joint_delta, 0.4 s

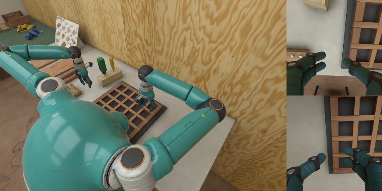R joints 97 39 -66 116 93 -96 6, 351 -15 160, 0 0 -100, -2 100 0, 34, tips 0 -26 146, 12 25 147, -12 25 147. L joints 107 125 -103 135 -83 77 -60, 262 428 142, 0 0 -100, 0 -100 0, 34, tips 0 26 145, 12 -25 146, -12 -25 147. Torso joints 465. Base. Camera -32 -346 794, 50 46 -73, 65 -76 -3

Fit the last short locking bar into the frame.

done
